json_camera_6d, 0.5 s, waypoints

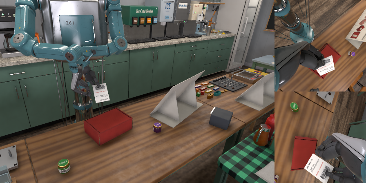R -246 10 974, 62 59 52, -78 57 28, 0, tips 14 47 122, 21 50 125, 5 48 124. L -219 -30 1078, 64 72 -28, 16 -48 -86, 0, tips 15 -40 124, 23 -50 124, 7 -50 125. Base. Camera 706, 4 -90 -44
{"right": {"position": [-0.246, 0.010, 0.974], "rotation": [0.131, 0.579, -0.805, -0.776, 0.565, 0.280], "gripper": 0.000, "thumb": [0.014, 0.047, 0.122], "index": [0.021, 0.050, 0.125], "middle": [0.005, 0.048, 0.124]}, "left": {"position": [-0.219, -0.030, 1.078], "rotation": [0.751, -0.509, 0.420, 0.162, -0.476, -0.865], "gripper": 0.000, "thumb": [0.015, -0.040, 0.124], "index": [0.023, -0.050, 0.124], "middle": [0.007, -0.050, 0.125]}, "base": [0.000, 0.000, 0.000]}

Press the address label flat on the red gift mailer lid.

{"right": {"position": [-0.246, 0.011, 0.974], "rotation": [0.131, 0.579, -0.805, -0.776, 0.566, 0.280], "gripper": 0.000, "thumb": [0.019, 0.069, 0.110], "index": [0.019, 0.031, 0.115], "middle": [0.005, 0.041, 0.120]}, "left": {"position": [-0.218, -0.030, 1.078], "rotation": [0.751, -0.510, 0.420, 0.161, -0.475, -0.865], "gripper": 0.000, "thumb": [0.015, -0.065, 0.113], "index": [0.020, -0.041, 0.118], "middle": [0.005, -0.037, 0.117]}, "base": [0.056, -0.095, 0.252]}
